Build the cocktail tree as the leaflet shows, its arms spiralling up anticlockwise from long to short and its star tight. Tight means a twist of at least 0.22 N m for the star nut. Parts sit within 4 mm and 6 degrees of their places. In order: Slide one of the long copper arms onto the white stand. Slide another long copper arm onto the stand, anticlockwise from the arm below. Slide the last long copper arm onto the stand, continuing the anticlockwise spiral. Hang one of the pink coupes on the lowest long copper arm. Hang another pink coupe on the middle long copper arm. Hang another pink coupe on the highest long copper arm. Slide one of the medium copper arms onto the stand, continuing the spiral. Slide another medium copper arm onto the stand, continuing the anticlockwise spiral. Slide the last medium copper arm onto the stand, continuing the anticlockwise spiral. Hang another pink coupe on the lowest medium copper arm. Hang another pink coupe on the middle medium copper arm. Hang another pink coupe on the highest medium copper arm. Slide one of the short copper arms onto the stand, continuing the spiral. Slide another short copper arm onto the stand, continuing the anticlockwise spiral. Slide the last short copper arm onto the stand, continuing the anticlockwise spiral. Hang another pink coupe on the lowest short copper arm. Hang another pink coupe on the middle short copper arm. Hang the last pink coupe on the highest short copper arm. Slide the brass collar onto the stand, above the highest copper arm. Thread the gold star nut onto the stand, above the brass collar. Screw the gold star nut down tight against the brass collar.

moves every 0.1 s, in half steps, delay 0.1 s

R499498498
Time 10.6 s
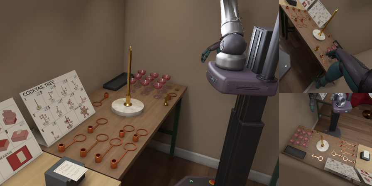C524 R630612643500600500400500500096t515488623i521606624m504606625r487607622l472604602e619499599

B502499495
B508495484
B516490468
B523485454
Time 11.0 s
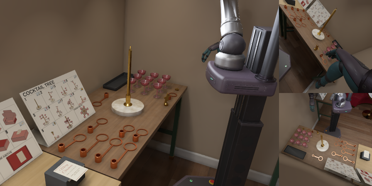C524 R632612644500600500400500503096t515488623i521606624m504606625r487607622l472604602e619499600

B528481442
B531478434
B533477430
B532477431
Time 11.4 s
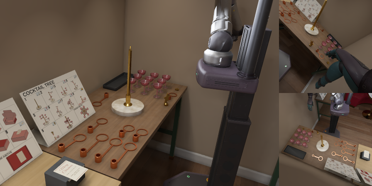C524 R638612652500600500402500521096t515488623i521606624m504606625r487607622l472604602e617499610

R500500498 B530479435
B526482444
B521486455
B514491470
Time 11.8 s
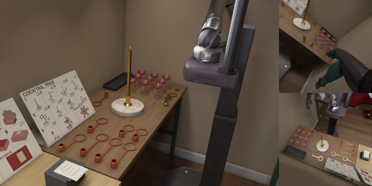C524 R647612660500600500408500540096t515488623i521606624m504606625r487607622l472604602e619499623

B507496486
hold
hold
hold
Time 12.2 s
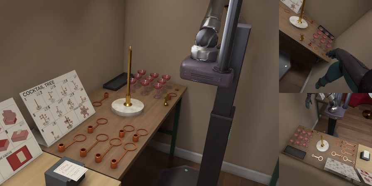C524 R648612660500600500409500542096t515488623i521606624m504606625r487607622l472604602e619498624

hold
hold
hold
hold
R499502498
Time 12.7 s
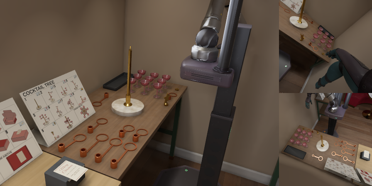C524 R648612660500600500409500542096t515488623i521606624m504606625r487607622l472604602e619499624

R499512498e500514500
R499530498e500530500
R499548498e502546500
R498560500e503556505
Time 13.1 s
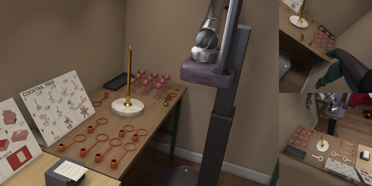C524 R648615660500600500409500542096t515488623i521606624m504606625r487607622l472604602e619501625

R498560500e503558503
R498558500e501556502
R499552498e500554500
R499548498e498552500
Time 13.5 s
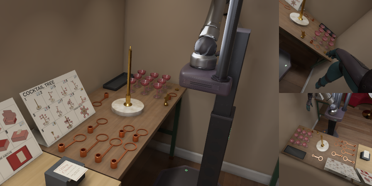C524 R648626660500600500409500542096t515488623i521606624m504606625r487607622l472604602e620510625

R499540498e495548495
Re495532495
hold
hold
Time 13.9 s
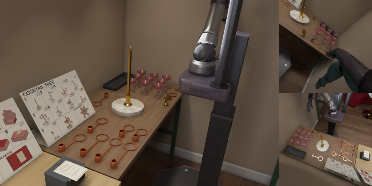C524 R648632660500600500409500542096t515488623i521606624m504606625r487607622l472604602e619518625

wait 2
Rr500499500
Ri501500500m501500500r500482501l500495503
Ri502500500r501452490l503467506
Rm502500500r502437461l507440489
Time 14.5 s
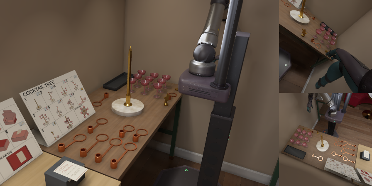C524 R648632660500600500409500542096t515488623i522605624m504606625r487596623l472601604e619519624

Ri502500500r502456449l507442460
Rr501482459l502470454
Rr501498483l500494469
Rl501502489
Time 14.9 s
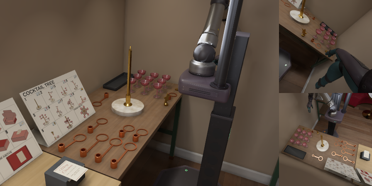C524 R648632660500600500409500542096t515488623i524605624m506606625r489540571l478538566e619519624

Rt500504501i500494501m500495500r500500496l501500496
R492496498t500512501i500485501m500488500r500500496l501500498
R486490498498500500500t500511501i500486501m500488500
R471482499498502501500t500513500i500489500m500488500
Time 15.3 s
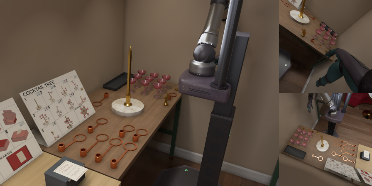C524 R648632660500600500409500542086t515496624i524594626m506598625r490540567l479539560e619518624

R459474500495504503500t500512500i500491500m500488500
R442464502493504504500t500506500i500496500m500490500
R429454502491504504500t500506500i500496500m500495500
R417446503491506504500i500499500m500499500
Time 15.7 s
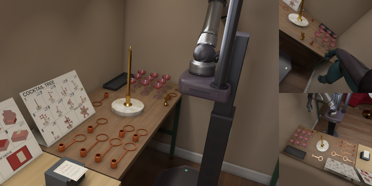C524 R640627660498600497410500543062t515507624i524585626m506584625r490540566l479539559e615515622

R409438501490506506500t500511500i500496500m500497500r500501498l500501499
R404434502488508505500t500502500i500499500m500498500r500500499l500501500
R402432504488508507500m500499500
R401432506488508507500t500496500r500500501l500500501
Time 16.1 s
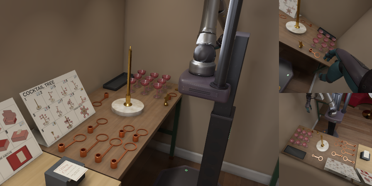C524 R623615661495599490412500548055t515513624i524582626m506582625r490540565l479540559e603506612

R400432505488506507500
R400430505490506508500
R398432505490506508500
R398432503490506508500
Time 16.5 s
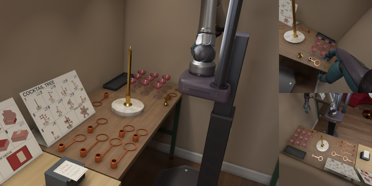C524 R608605662491598484414500551057t515511624i524583626m506583625r490540566l478540560e598502604

R399434501488506507500
R398436496488506507500
R399440491488506507500
R397444484488504507500
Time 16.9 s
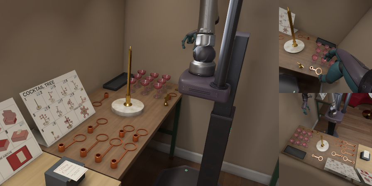C524 R590594662487597478416500554057t515511624i524583626m506583625r490540566l478540560e594499594

R396446479489502510500
R397448476489500510500
R397450474487498509500
R399454468488498507500
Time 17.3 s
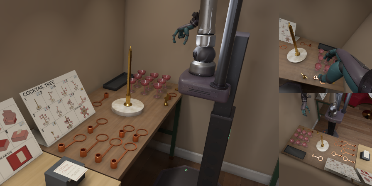C524 R570584657481594471416500554057t515511624i524583626m506583625r490540566l478540560e592497583

R398456461488496507500
R398462455487496509500
R397466453487494509500
R396470448487494509500
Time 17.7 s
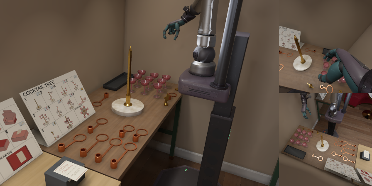C524 R552577650478590463415501552057t515511624i524583626m506583625r490540566l478540560e593496577

R397472443488492507500
R400474441488492507500
R401476442488490507500
R407478445488492507500
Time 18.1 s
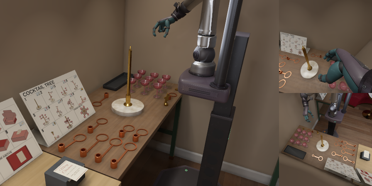C524 R537573642477587457413501549057t515511624i524583626m506583625r490540566l478540560e593496575

R415478447490492508500
R429480455490494506500
R444484463493494504500
R459488475495496505500
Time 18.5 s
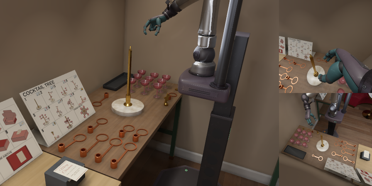C524 R521569632476583450410501544057t515511624i524583626m506583625r490540566l478540560e593496574

R473492483
R486496490
hold
R498500500498500500500
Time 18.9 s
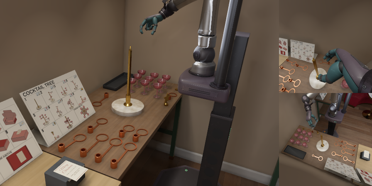C524 R518568630476582449410500543057t515511624i524583626m506583625r490540566l478540560e593496574

hold
R502500500
hold
hold
hold
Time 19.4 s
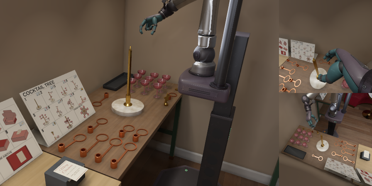C524 R517568630476582448410501543057t515511624i524583626m506583625r490540566l478540560e593496574

R504498499
hold
hold
hold
hold
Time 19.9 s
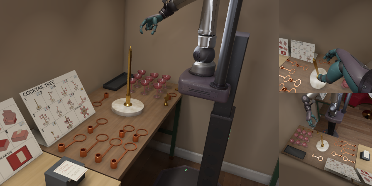C524 R518568630476582448410501543057t515511624i524583626m506583625r490540566l478540560e593496574

R500500494500498500500
R496500484500496500500
R488500466500492500500
R483500452500488500500
R475500436502484500500
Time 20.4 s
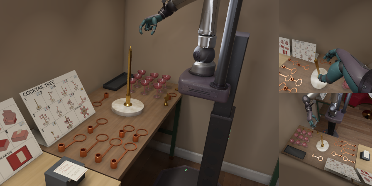C524 R516568625478582447408501539057t515511624i524583626m506583625r490540566l478540560e594496573

R470502422500482500500
R464502406500478500500
R458502392500476500500
R457502386500474502500
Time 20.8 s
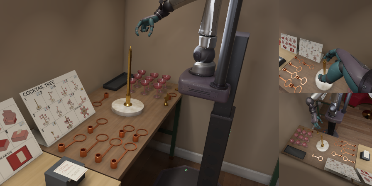C524 R511569613483582445405501530057t515511624i524583626m506583625r490540566l478540560e595496570

R457504386500474502500
R459506388500472502500
R459506388500472500500
R461508389500472500500
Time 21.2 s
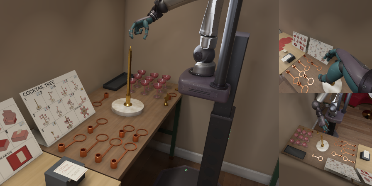C524 R503570591493582443401500512057t515511624i524583626m506583625r490540566l478540560e597496568

R462512389500472500500
R464516390500472500500
R464520390500470500500
R466526390500470502500
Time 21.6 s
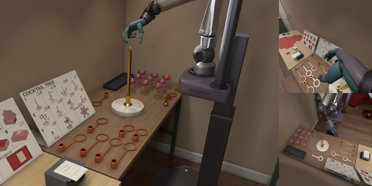C524 R497572574502582443400501497057t515511624i524583626m506583625r490540566l478540560e596496570

R468530391498468501500
R472536394498466501500
R476542395500466500500
R479548397500464500500
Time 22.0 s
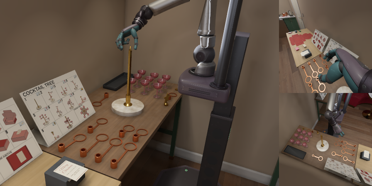C524 R491578554515582445403501475057t515511624i524583626m506583625r490540566l478540560e586496576

R481554398500464500500
R484560401500464502500
R488566402500464502500
R492570403500464502500
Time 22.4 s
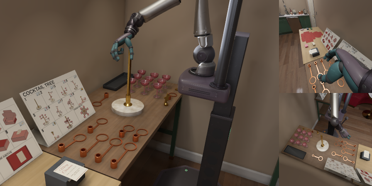C524 R488587539525582448409501457057t515511624i524583626m506583625r490540566l478540560e576498580

R493572405500464500500
R493574405500464500500
R495576406500464500500
R495576406498462501500
